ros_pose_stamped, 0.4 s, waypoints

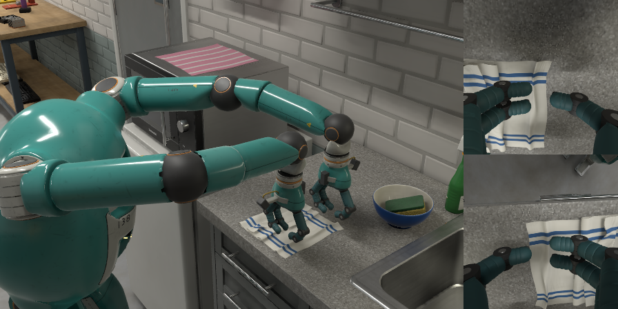R 535 -2 49, -1 2 -100, -71 70 2, 20, tips 0 -19 130, 12 18 130, -12 18 131. L 641 98 51, 1 0 -100, 71 -70 0, 20, tips 0 19 130, 12 -18 130, -12 -18 130. Camera 600 -1042 805, -16 87 -46, 99 17 -2
right_pose: {position: {x: 0.5352, y: -0.0022, z: 0.0489}, orientation: {x: 0.386, y: -0.923, z: -0.010, w: 0.003}}
right_gripper: {position: 0.0196}
right_thumb: {thumb_x: 0.0000, thumb_y: -0.0190, thumb_z: 0.1297}
right_index: {index_x: 0.0115, index_y: 0.0178, index_z: 0.1305}
right_middle: {middle_x: -0.0115, middle_y: 0.0177, middle_z: 0.1307}
left_pose: {position: {x: 0.6412, y: 0.0985, z: 0.0515}, orientation: {x: -0.923, y: -0.386, z: -0.003, w: 0.001}}
left_gripper: {position: 0.0197}
left_thumb: {thumb_x: 0.0000, thumb_y: 0.0189, thumb_z: 0.1296}
left_index: {index_x: 0.0115, index_y: -0.0175, index_z: 0.1303}
left_middle: {middle_x: -0.0115, middle_y: -0.0182, middle_z: 0.1304}

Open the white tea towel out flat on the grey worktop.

right_pose: {position: {x: 0.5414, y: -0.0121, z: 0.0010}, orientation: {x: 0.385, y: -0.923, z: -0.011, w: 0.003}}
right_gripper: {position: 0.0202}
right_thumb: {thumb_x: 0.0000, thumb_y: -0.0196, thumb_z: 0.1298}
right_index: {index_x: 0.0115, index_y: 0.0179, index_z: 0.1304}
right_middle: {middle_x: -0.0115, middle_y: 0.0178, middle_z: 0.1310}
left_pose: {position: {x: 0.6488, y: 0.1060, z: 0.0046}, orientation: {x: -0.921, y: -0.390, z: -0.003, w: 0.005}}
left_gripper: {position: 0.0198}
left_thumb: {thumb_x: 0.0000, thumb_y: 0.0196, thumb_z: 0.1293}
left_index: {index_x: 0.0115, index_y: -0.0176, index_z: 0.1300}
left_middle: {middle_x: -0.0115, middle_y: -0.0183, middle_z: 0.1303}
